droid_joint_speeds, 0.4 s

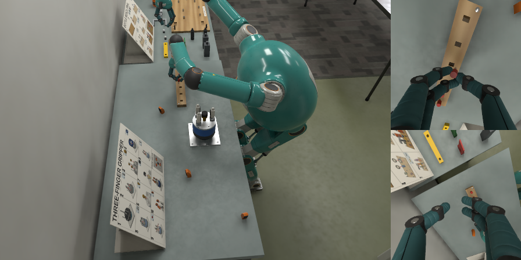R joints 144 84 -82 79 110 -115 -125, 520 -355 293, -1 0 -100, -91 41 1, 22, tips 0 -20 146, 12 19 147, -12 19 147. L joints 134 22 -82 76 -76 86 97, 473 -133 85, 1 -2 -100, 97 25 0, 0, tips 0 8 144, 12 -14 147, -12 0 143. Torso joints 333. Base. Camera 495 1137 1153, -6 -64 -77, -100 9 0

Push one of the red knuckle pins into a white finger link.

[0.00, 0.00, 0.00, 0.00, 0.00, 0.00, 0.00, 0.83, 0.000, 0.000, 0.000, 0.000, 0.000, 0.000, 0.000, 0.000, 0.000, -0.01, 0.14, -0.01, 0.15, -0.01, 0.02, 0.03, 1.00, 0.000, 0.000, 0.000, 0.000, 0.000, 0.000, 0.000, 0.000, 0.000, 0.000, 0.000, 0.000, 0.000]
